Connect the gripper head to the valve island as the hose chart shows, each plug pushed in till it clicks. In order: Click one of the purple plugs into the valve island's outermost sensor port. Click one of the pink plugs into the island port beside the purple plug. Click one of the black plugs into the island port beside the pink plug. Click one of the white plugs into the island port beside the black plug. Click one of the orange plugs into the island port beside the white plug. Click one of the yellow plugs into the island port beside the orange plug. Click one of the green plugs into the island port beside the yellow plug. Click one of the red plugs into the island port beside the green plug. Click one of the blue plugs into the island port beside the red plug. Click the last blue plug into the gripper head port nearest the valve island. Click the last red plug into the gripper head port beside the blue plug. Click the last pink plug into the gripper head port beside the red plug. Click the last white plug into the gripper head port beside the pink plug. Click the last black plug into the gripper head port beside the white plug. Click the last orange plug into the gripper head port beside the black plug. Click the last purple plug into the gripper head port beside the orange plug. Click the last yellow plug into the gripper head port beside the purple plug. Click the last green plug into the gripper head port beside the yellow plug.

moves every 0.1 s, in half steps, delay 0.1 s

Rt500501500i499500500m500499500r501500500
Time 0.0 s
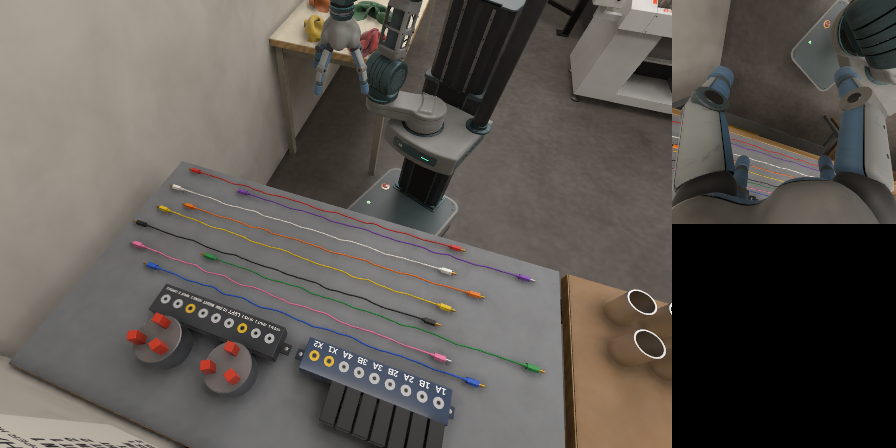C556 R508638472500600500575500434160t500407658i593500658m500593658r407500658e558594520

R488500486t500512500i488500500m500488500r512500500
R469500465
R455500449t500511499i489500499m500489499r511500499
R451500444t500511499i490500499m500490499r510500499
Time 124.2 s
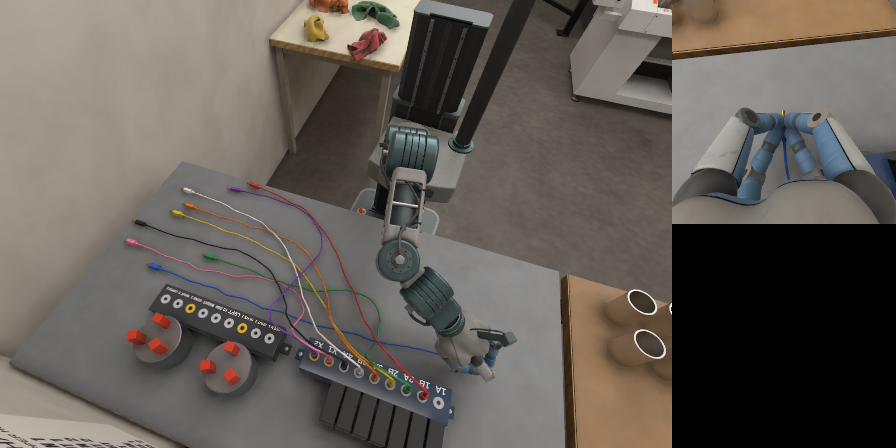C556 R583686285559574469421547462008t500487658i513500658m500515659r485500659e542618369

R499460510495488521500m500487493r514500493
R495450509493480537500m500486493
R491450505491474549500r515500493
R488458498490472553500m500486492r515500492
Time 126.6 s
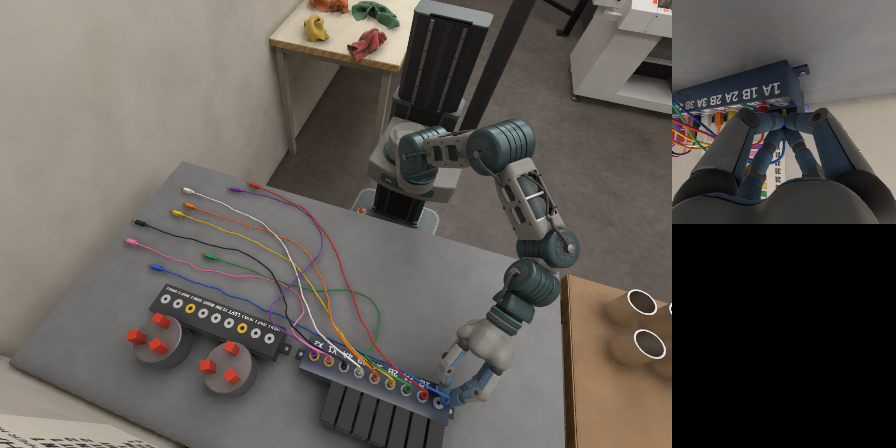C556 R562680272447557437524439424008t500487658i513500658m500514658r486500658e586614373

Rm500477487r523500486
Rm500477486
R498504502499500504500m500476486
R496510501501500508500r524500485
R498512502501500508500m500476485
R498508500499500506500m500475485
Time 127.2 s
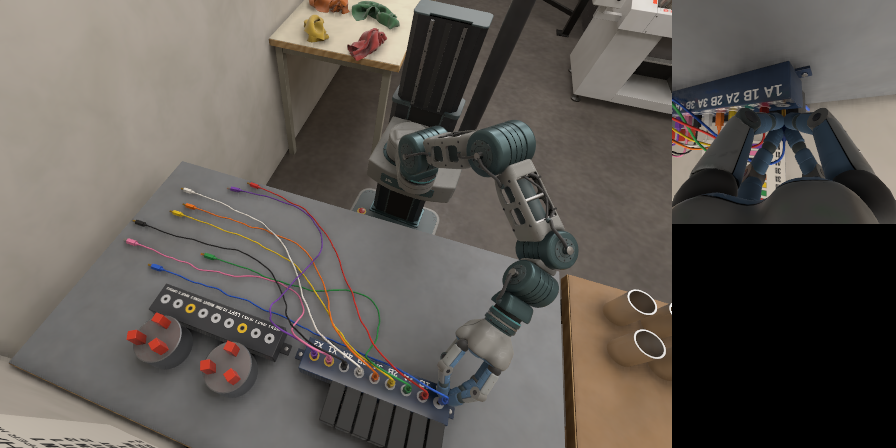C556 R561682272446556437526440424008t500487658i513500658m500514659r486500658e587616372

R500504500r525500484
R500506500m500474484
R500506500r526500484
R500506500r526500484
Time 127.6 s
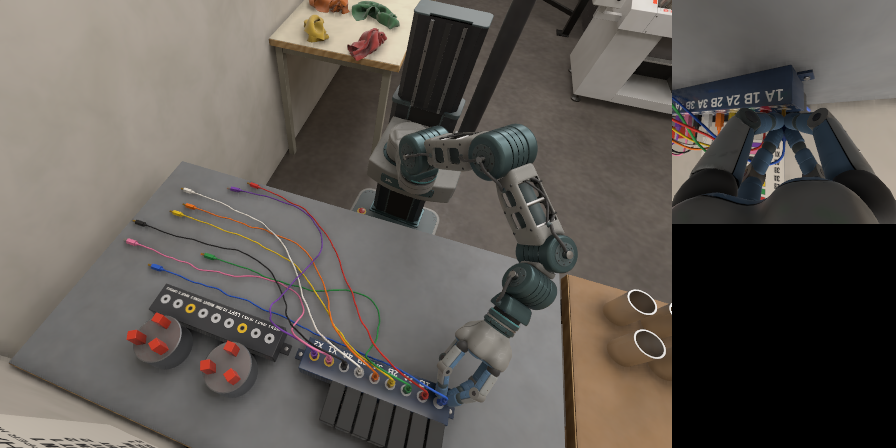C556 R561683272445555437527440424008t500487658i513500658m500514659r486500658e587616371

Rm500473483r527500483
hold
Rr527500483
Rm500472482r528500482
hold
R500504502
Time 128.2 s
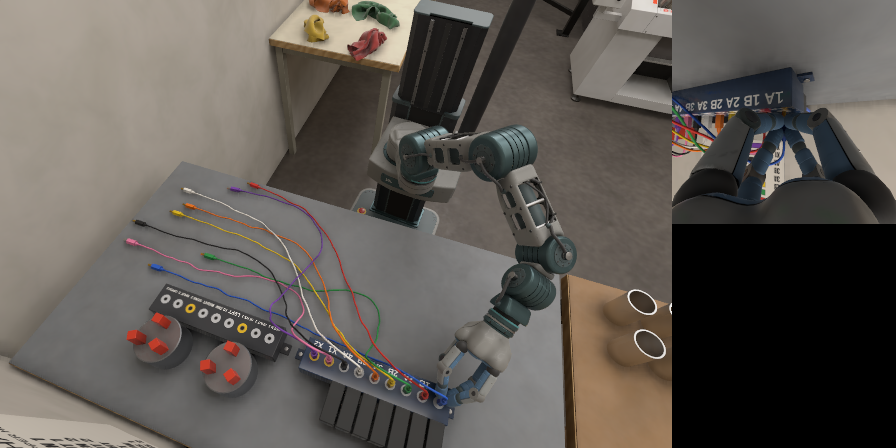C556 R561683272445554437527440425008t500487658i513500658m500514659r486500658e588617371

R500508502m500471481r529500481
R500514500
R500520500m500470481
R500524502502500498500m500470480r530500480
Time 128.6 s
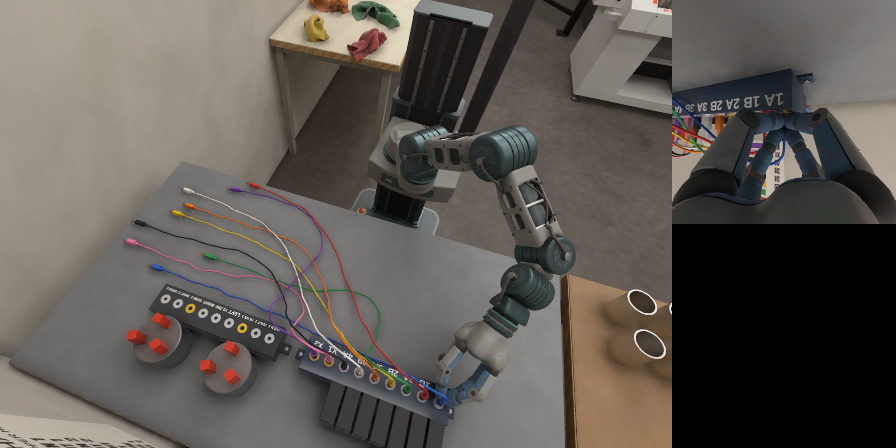C556 R561685272444554437527440425008t500487658i513500658m500514658r486500658e588617370

R500522502505500497500
R500526500511500492500m500469480
R498524500525500481500m500469479r531500479
R498520500537500471500
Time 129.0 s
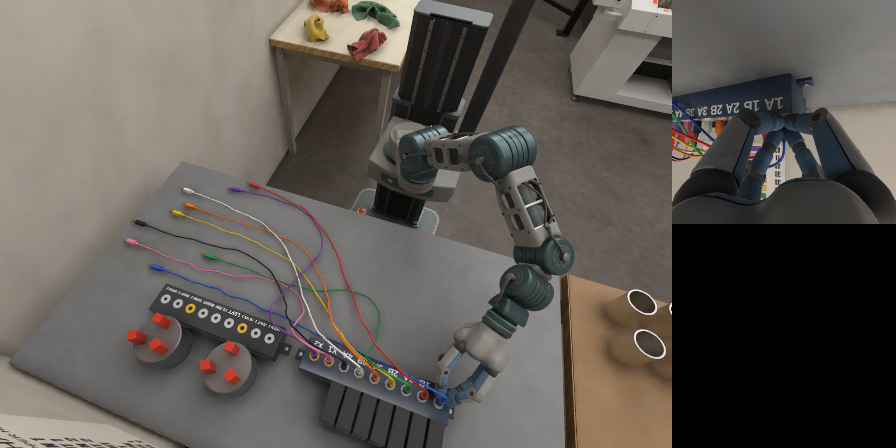C556 R561685272447560440524442422006t500489657i511500657m500514658r486500658e586617370

R498516500541500466500m500468478
R500510500541498466500r532500478
R502508502532498476500
R502508502518498486500t500504500i496500500m500482490r517500490
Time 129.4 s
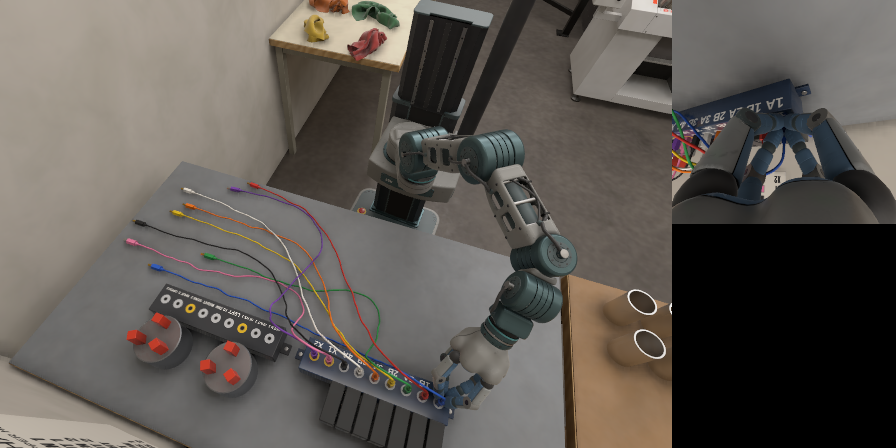C556 R561685272462582457513458410008t500488657i512500658m500515659r485500659e580618367

R503506505t500505500m500493497r507500497
R501502504t500505499i494500499m500496498r504500498
R501498504t500505497i493500496m500490495r510500495
Rt500512492i482500488m500478488r521500488
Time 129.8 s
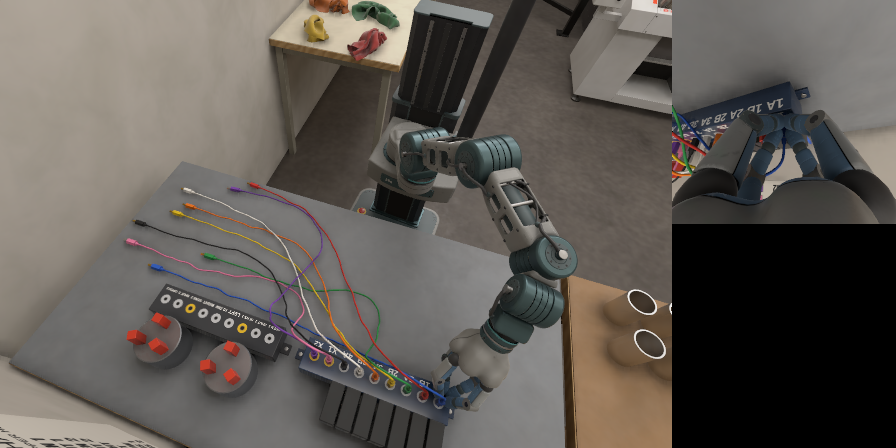C556 R562685272465584459513461409005t500490658i510500658m500514658r486500658e580618367

Rt500519488i471500480m500470481r530500481
R498498500t500520488i470500479m500471481r529500481
R498498500i470500479
Rt500503500i496500500m500497501r503500501
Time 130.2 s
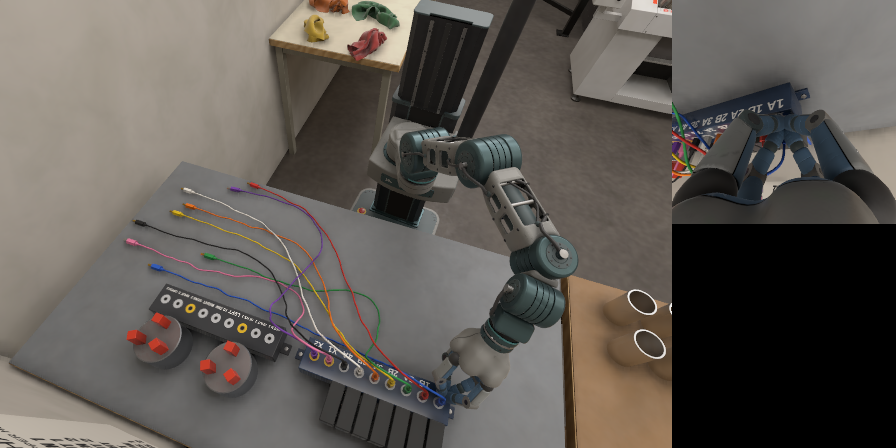C556 R562685273465584459513461409000t500491657i509500657m500509656r490500656e580618367

Rt500501501i498500500m500499501r501500501
Rt500491500i508500499m500508500r493500500
R500500500
R503496505m500508500
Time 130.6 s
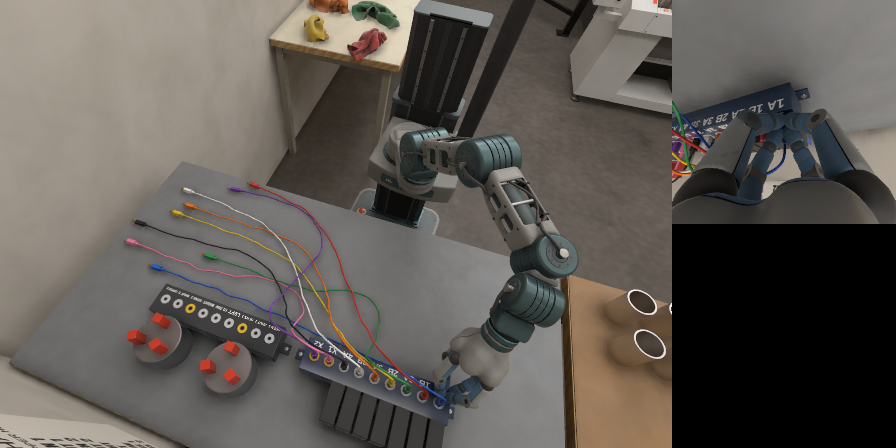C556 R562684273465584459513461409009t500484658i516500658m500513656r485500658e580618367

R507488509t500499500i501500500m500505501r499500500
R514478516t500495500i505500500m500507500r494500500
R525470526500496500500i505500500m500505500
R535456539502488500500
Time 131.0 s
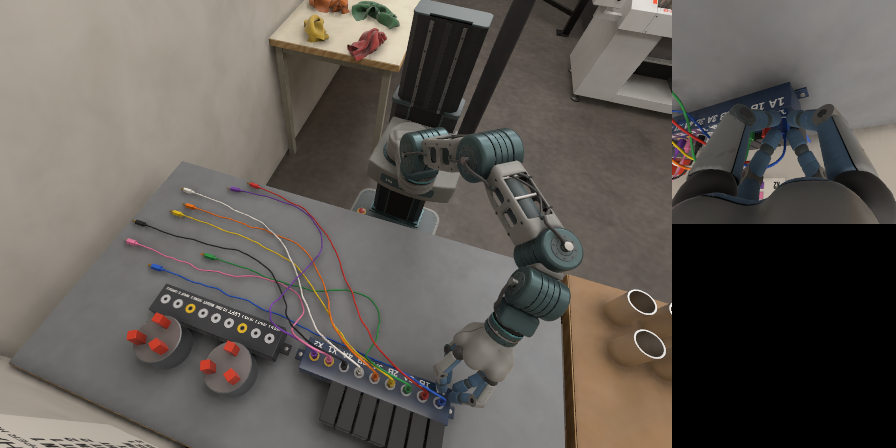C556 R565680276465584459514461409023t500479658i520500657m500521657r479500658e580614371

R545440551502480500500
R550430560500474500500
R551426564500468500500e477448577
R548428560502466498500e473458573
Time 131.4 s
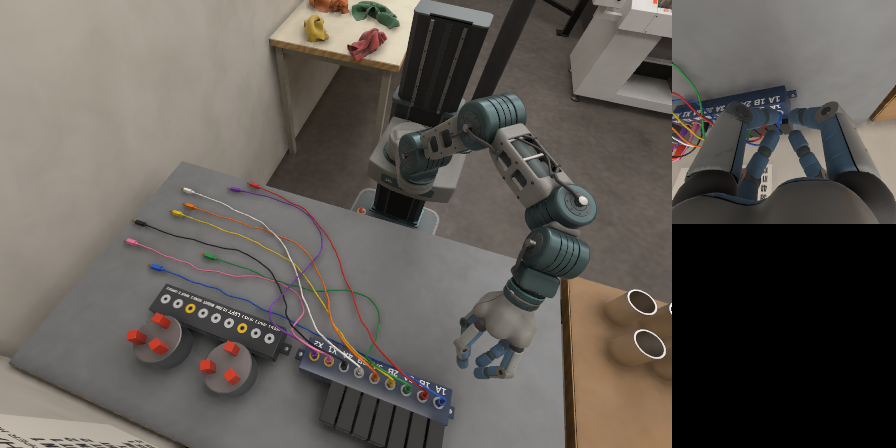C556 R575667287473584453530461413026t500478658i522500657m500522657r477500658e578603385

R543432555502466498500e476464565
R540442544502470500500e480474554
R531454537502476500500
R517474521502486500500
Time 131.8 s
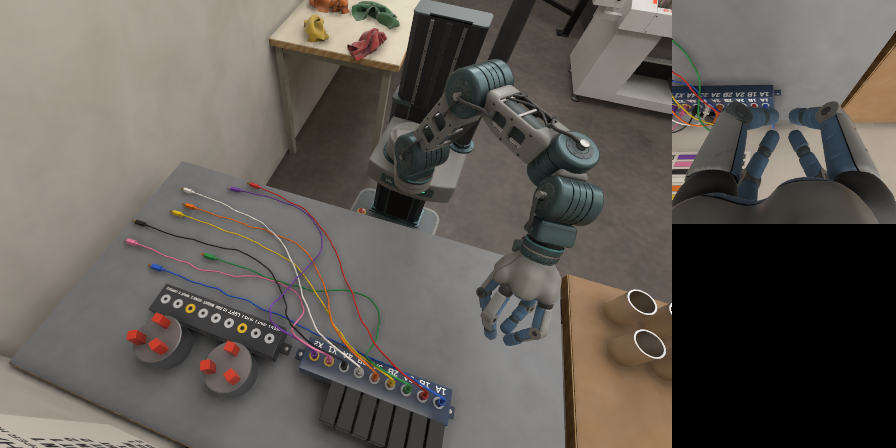C556 R584654297484584448548461421026t500478658i522500657m500522657r477500658e574597397

R507490509
hold
hold
hold
B500500497
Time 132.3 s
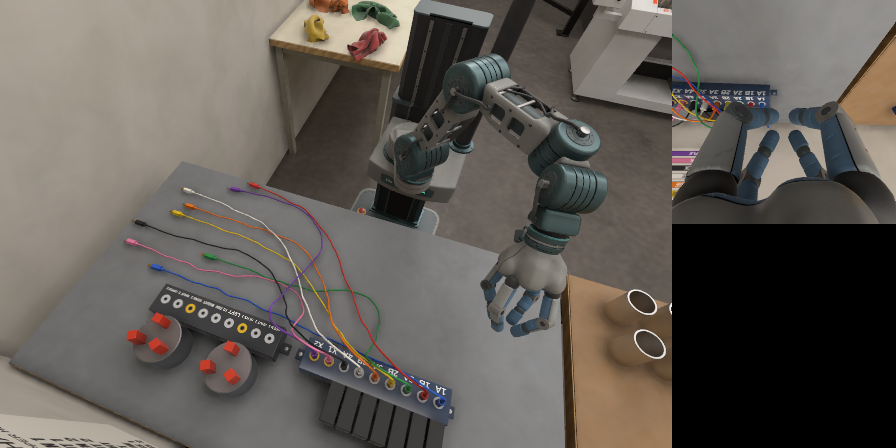C556 R585653298485584449550462422026t500478658i522500657m500522657r477500658e574597398

B498500491
B496500481
B494500472
R496498499 B492500463
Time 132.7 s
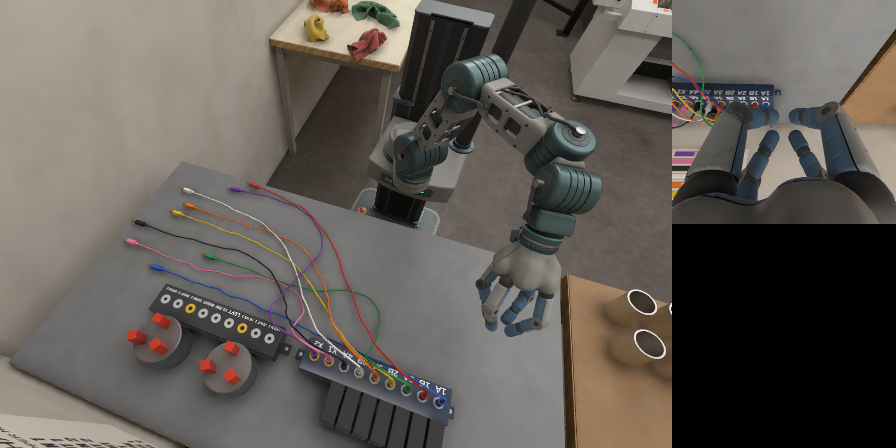C556 R579653299483584449547462421026t500478658i522500657m500522657r477500658e571597400

B490500455
B489501448
B487501442
R498502500 B486501436
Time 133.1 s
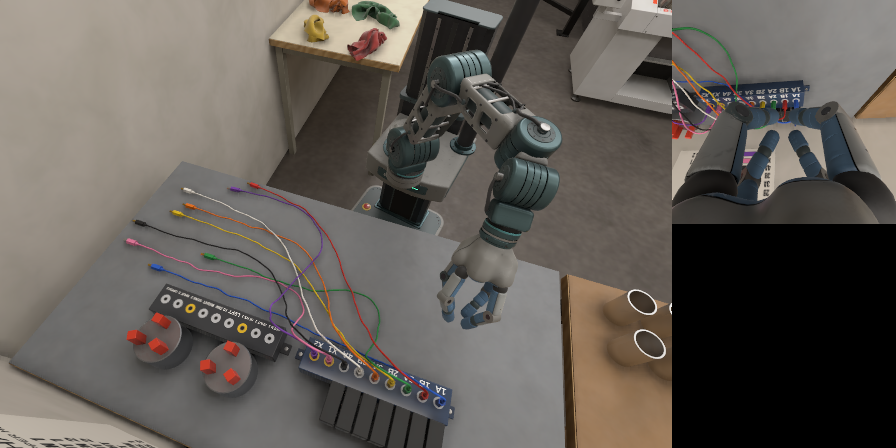C556 R560653303477584452537462416026t500478658i522500657m500522657r477500658e564597403

R500500502 B485501430
R498500502 B484501425
B483501422
B482501420
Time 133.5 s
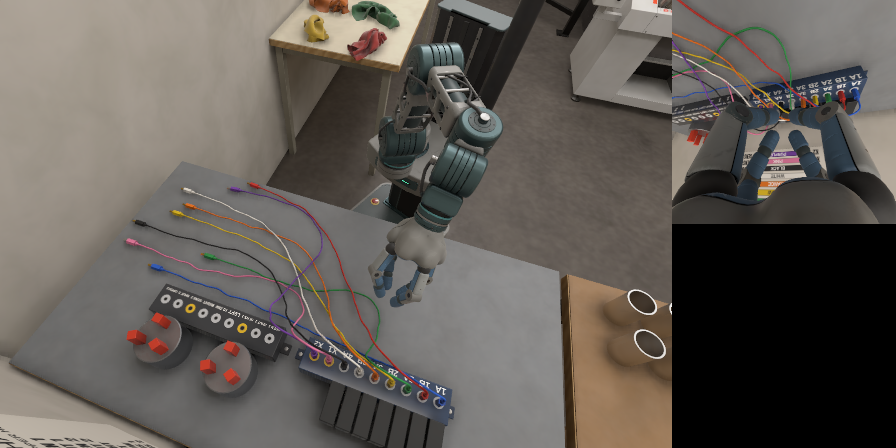C556 R524653317466584458517462409026t500478658i522500657m500522657r477500658e551596415

B482502418
B482502417
R498500500 B482502418
B482502420
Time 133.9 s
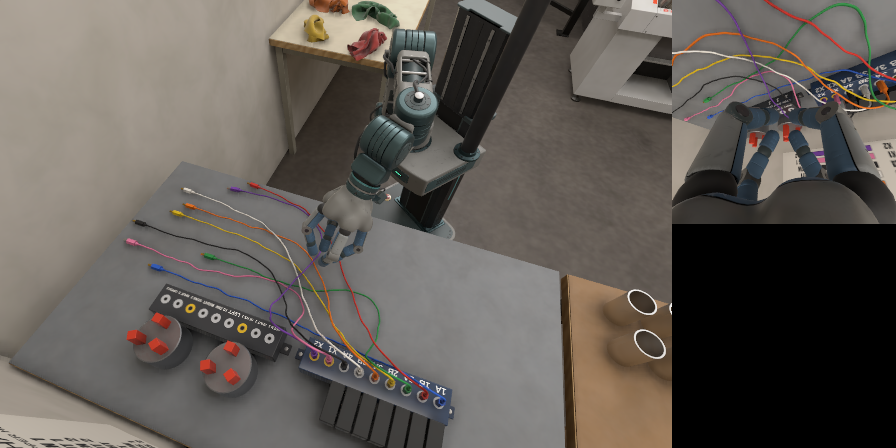C556 R491653341457584468494462408026t500478658i522500657m500522657r477500658e542597429

B483501423
B484501427
B484501431
B485501436
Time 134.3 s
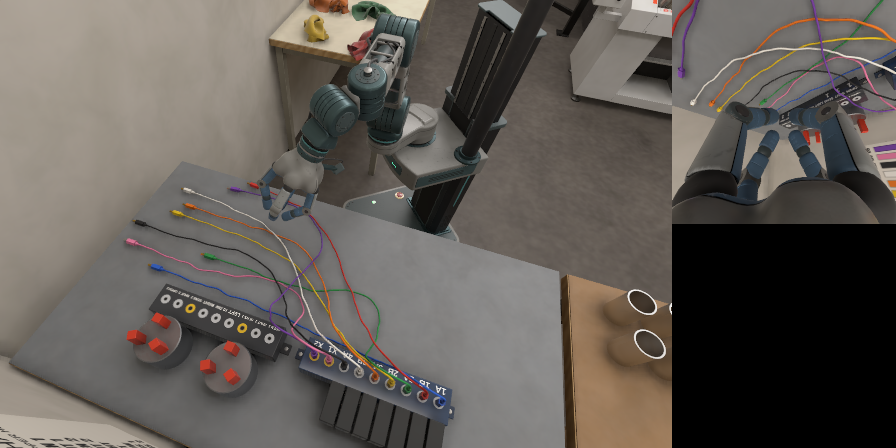C556 R467653369451584479473462412026t500478658i522500657m500522657r477500658e536597444

B487501443
B489501450
R500500498 B491501457
B492501465
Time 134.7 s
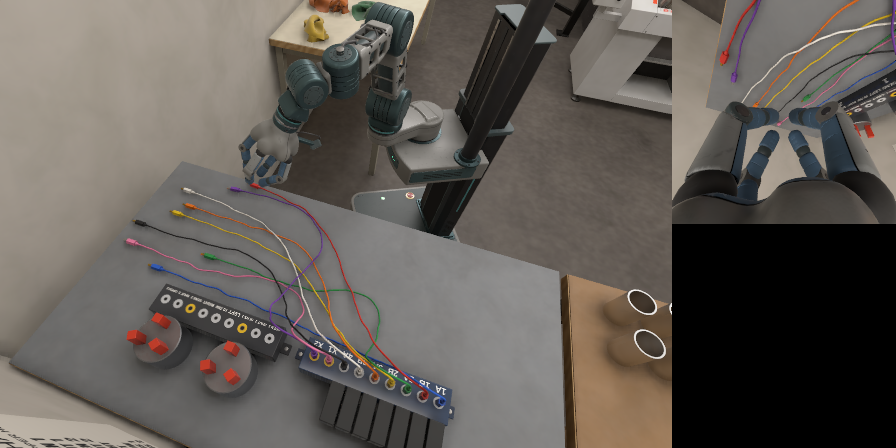C556 R454653393448584487458462418026t500478658i522500657m500522657r477500658e535597454

R502500498 B494501474
B496501482
R503500496 B498500491
R500500498 B502500493
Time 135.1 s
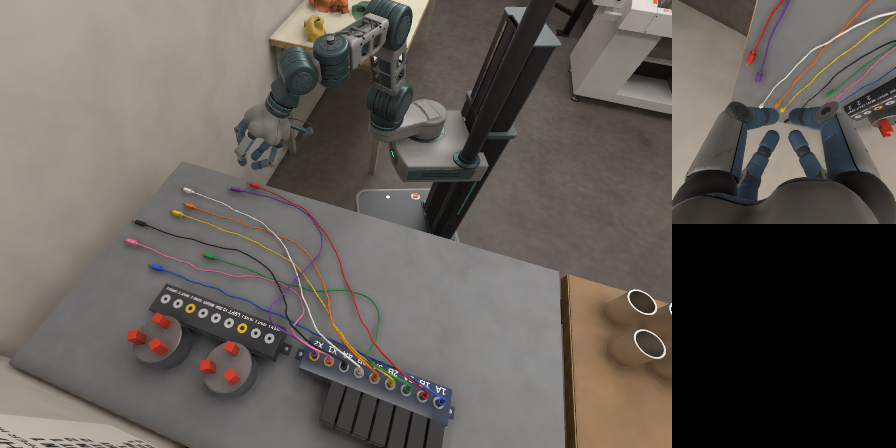C556 R450653404447584491452462421026t500478658i522500657m500522657r477500658e535597458

B509500484
B518500467
R493502505 B526499451
B532499439
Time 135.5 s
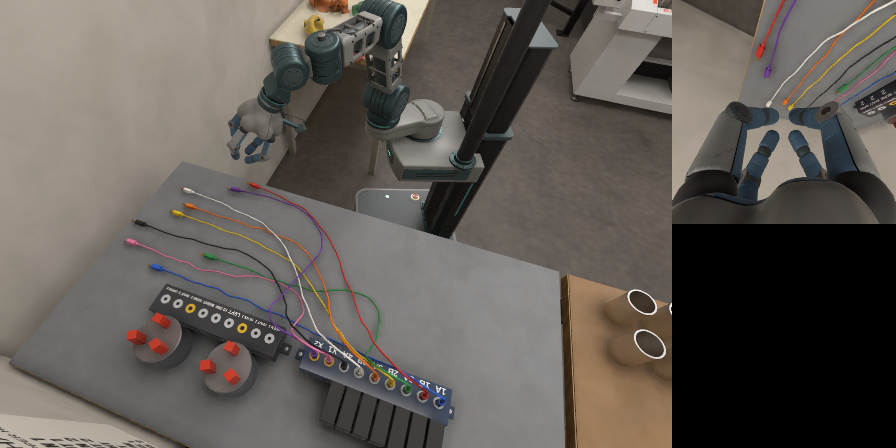C556 R440653413447584494448462424026t500478658i522500657m500522657r477500658e525597464

R497500504 B535498432
R500500502 B537498428
B537498429
B535498435
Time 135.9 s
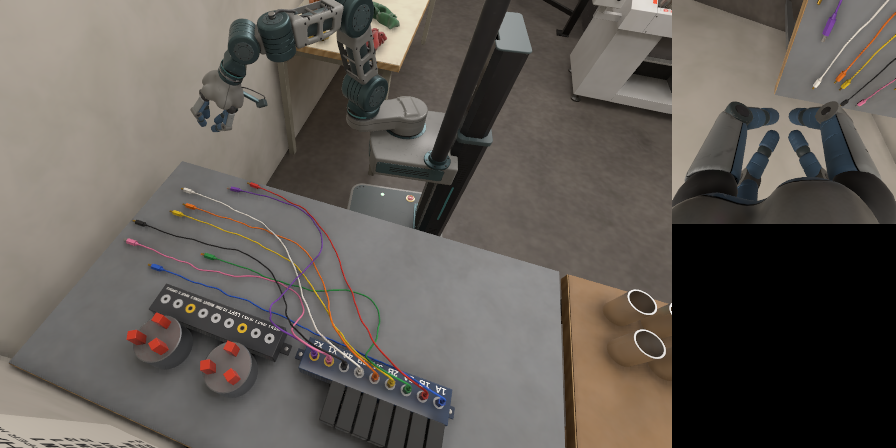C556 R415653444447584504435462434026t500478658i522500657m500522657r477500658e510597476

B530498443
B523499456
R502498498 B515499472
R503498494
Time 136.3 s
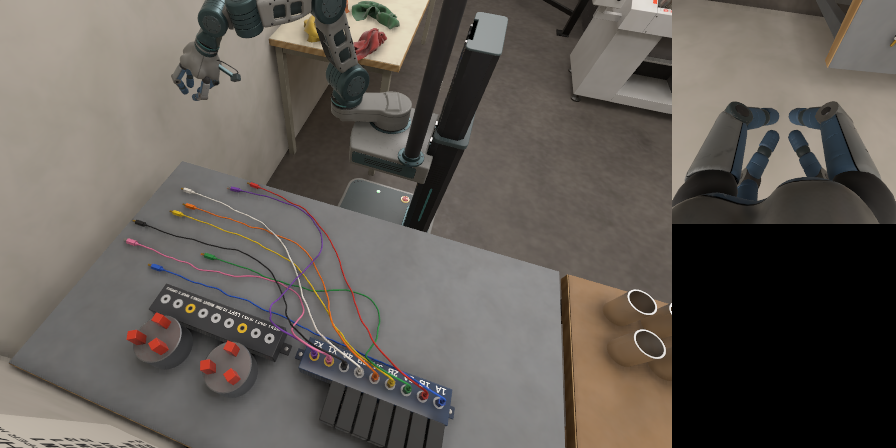C556 R396653478448585512425462446026t500478658i522500657m500522657r477500658e496597493

R503498494 B503500503
B506500514
B510500522
R498502500 B514500529
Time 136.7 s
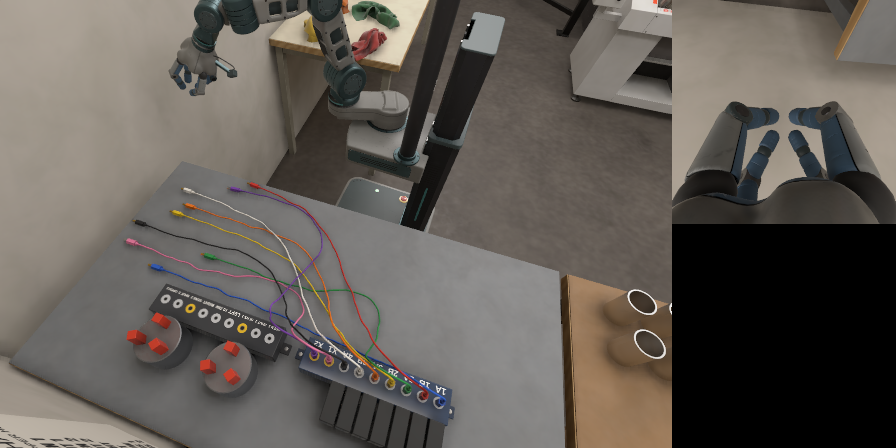C556 R394653479448584513425462447026t500478658i522500657m500522657r477500658e494597494

B517500537
R500500498 B521500544
B525501551
R500500498 B528501558
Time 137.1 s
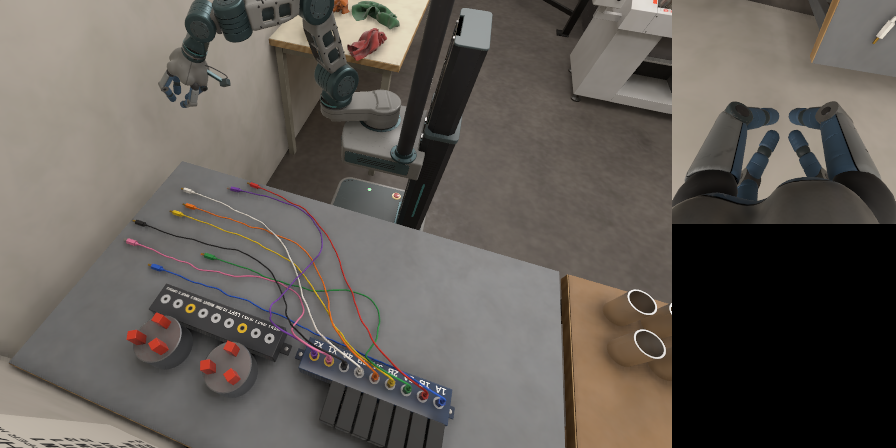C556 R390653460447584506432462438026t500478658i522500657m500522657r477500658e485597486

R500500498500498500500 B530501563
R500500498 B533502567
B536502573
B538502576
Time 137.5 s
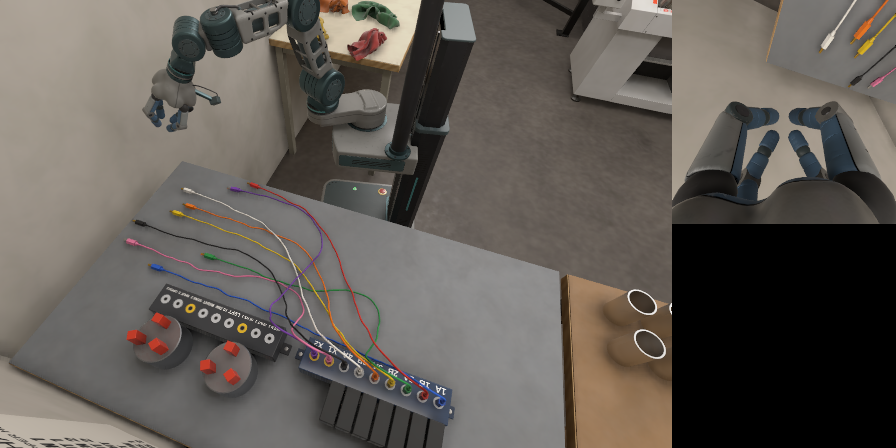C556 R387653430447584495446462425026t500478658i522500657m500522657r477500658e475597474

B539503579
B540503582
R502500498 B540503582
B540503582
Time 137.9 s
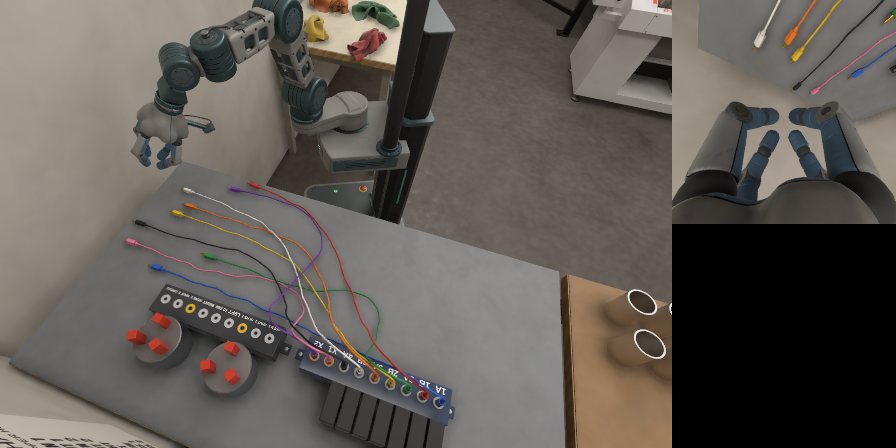C556 R392653393449584483466462414026t500478658i522500657m500522657r477500658e467597457

B540503583
B540503581
B539503578
B538503575
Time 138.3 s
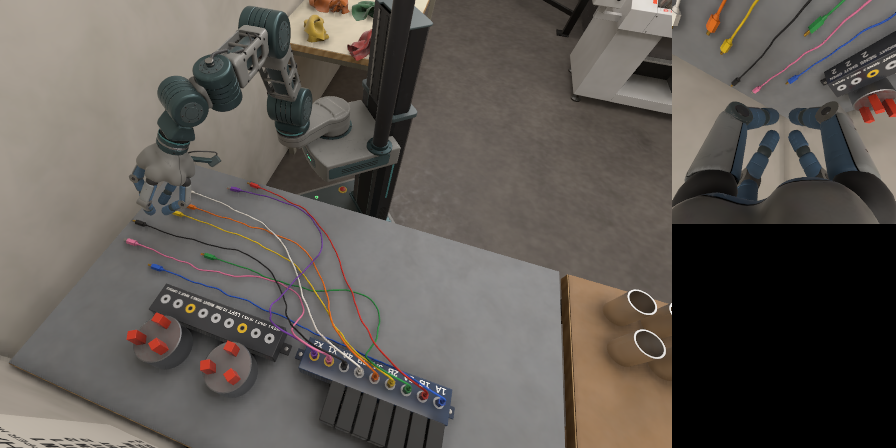C556 R405653361454584472485462409026t500478658i522500657m500522657r477500658e464597443

B535503571
B533503566
B531502560
R498500500 B528502553
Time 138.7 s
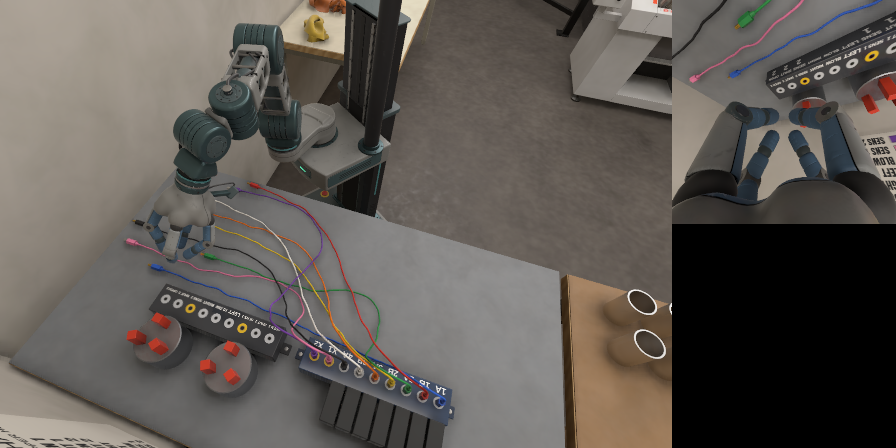C556 R424653333462584463506462408026t500478658i522500657m500522657r477500658e464597426

B524502548
R500498502 B521501542
B517501534
B513501527
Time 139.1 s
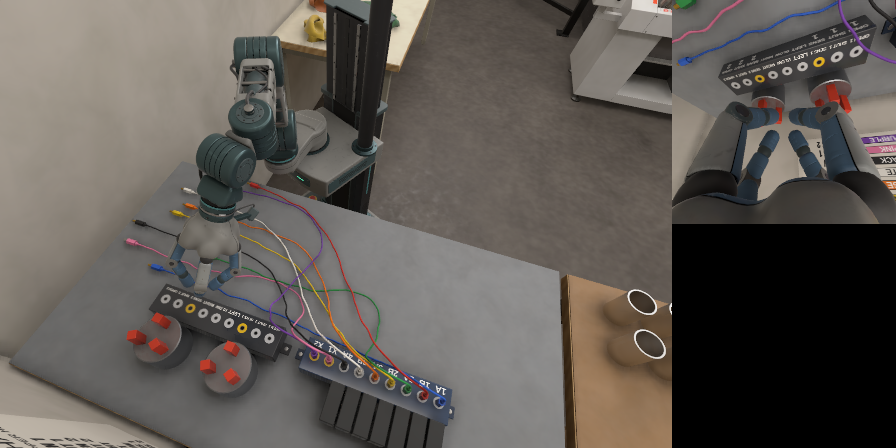C556 R441653315468584457521462410026t500478658i522500657m500522657r477500658e466597412

B509501519
B505501511
R496500501
hold
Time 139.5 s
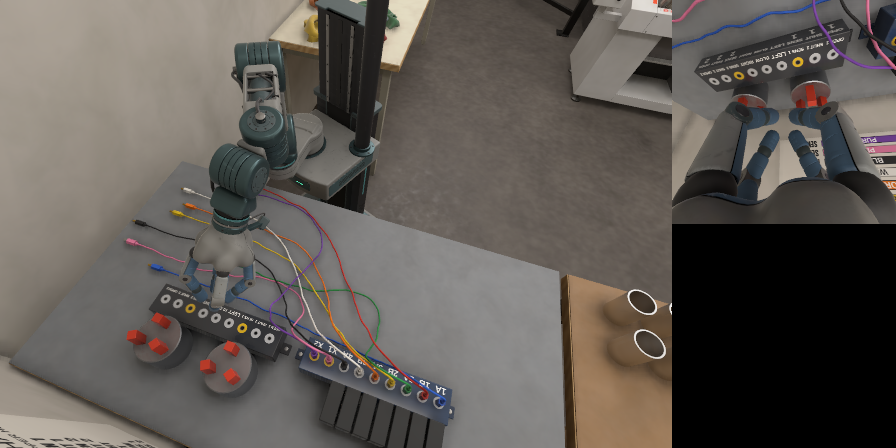C556 R447653310470584455525462411026t500478658i522500657m500522657r477500658e466597409

hold
R500500500500502500500
hold
hold
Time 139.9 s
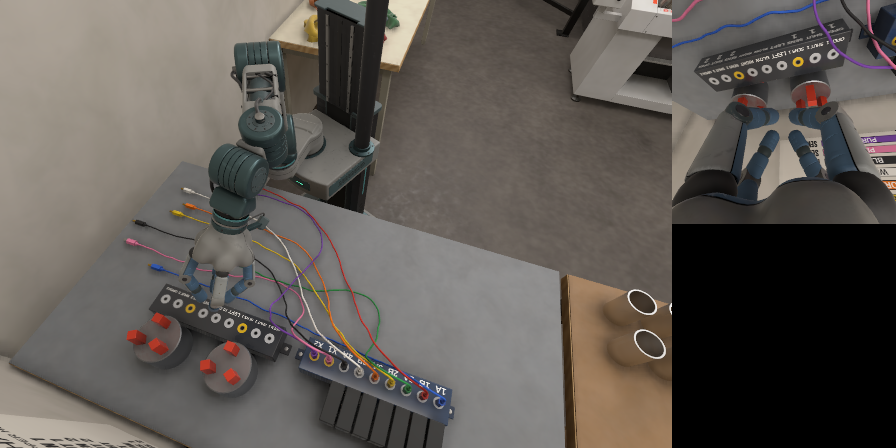C556 R447653311470584456524462411026t500478658i522500657m500522657r477500658e466597409

hold
R480506511511496508500 B500500500
R458514524522492515500
R434526537531490521500
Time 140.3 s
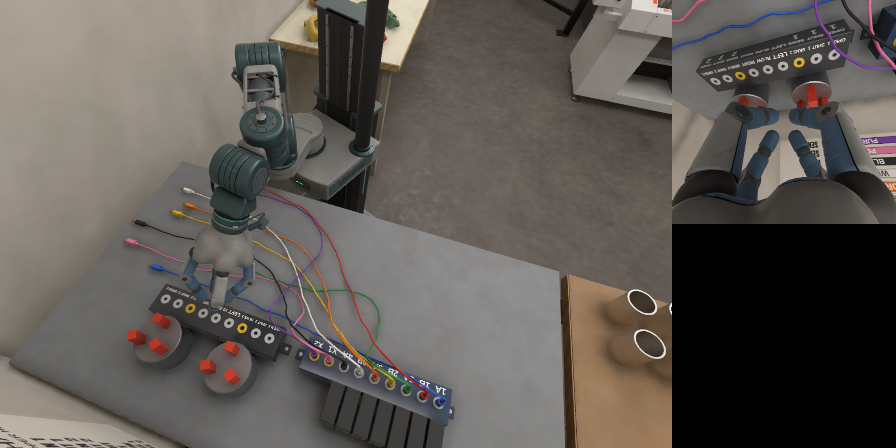C556 R444654312468585459527467410026t500478658i522500657m500522657r477500658e467597408

R414534548535488523500
R401540556537488524500
R396542560537488524500
R400542560535488523500
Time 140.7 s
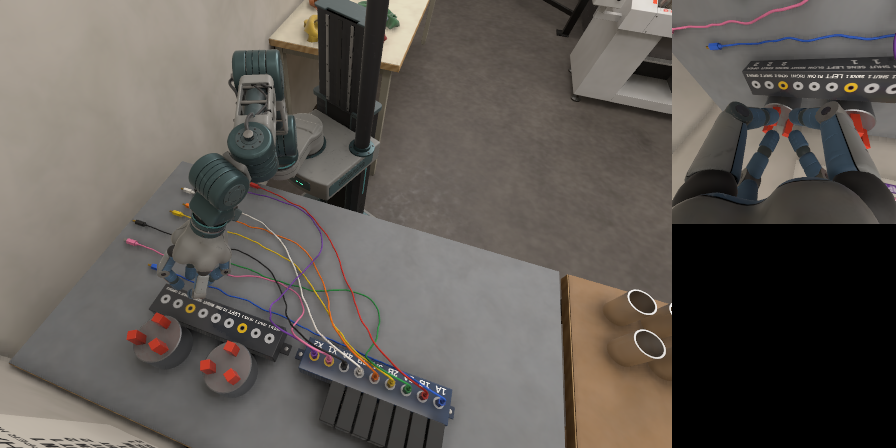C556 R426661323457587477539495408026t500478658i522500657m500522657r477500658e464599404

R400544560535488523500
R398548560535488525500
R403550557535490525500
R416548550531490523500
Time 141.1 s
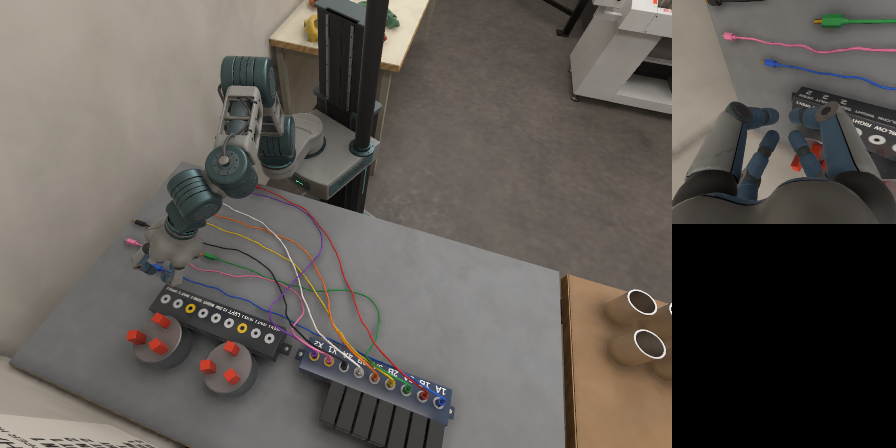C556 R404671336444583495545525415026t500478658i522500657m500522657r477500658e459601400

R429544542528490518500
R449538531520494515500
R469532518513496510500
R489520506
